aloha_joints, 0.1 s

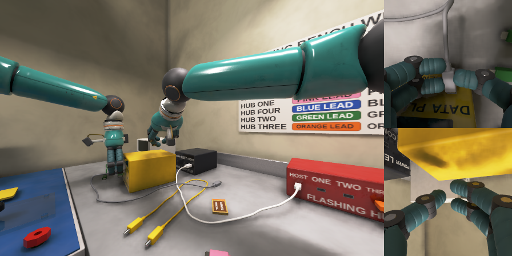R joints 112 10 -71 75 43 -54 -36, 560 302 144, 56 59 -58, -73 69 0, 4, tips 0 -11 146, 12 10 147, -12 10 147. L joints 78 92 -61 93 -78 79 73, 487 432 33, -2 -10 -100, 60 80 -9, 6, tips 0 13 129, 12 -10 130, -12 -10 131. Torso joints 408. Base. Head 22 0. Camera 183 34 189, 93 37 0, 37 -93 0
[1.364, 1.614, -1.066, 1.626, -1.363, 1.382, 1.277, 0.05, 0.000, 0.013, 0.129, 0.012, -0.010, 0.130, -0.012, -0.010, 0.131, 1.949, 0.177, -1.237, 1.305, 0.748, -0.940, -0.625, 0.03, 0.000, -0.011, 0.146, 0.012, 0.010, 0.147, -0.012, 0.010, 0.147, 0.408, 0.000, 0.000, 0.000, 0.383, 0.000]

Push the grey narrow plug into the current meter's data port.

[1.364, 1.614, -1.066, 1.632, -1.364, 1.382, 1.281, 0.00, 0.000, 0.007, 0.125, 0.012, -0.004, 0.127, -0.012, -0.004, 0.127, 1.939, 0.150, -1.245, 1.262, 0.734, -0.915, -0.629, 0.03, 0.000, -0.011, 0.146, 0.012, 0.010, 0.147, -0.012, 0.010, 0.147, 0.408, 0.000, 0.000, 0.000, 0.381, 0.000]
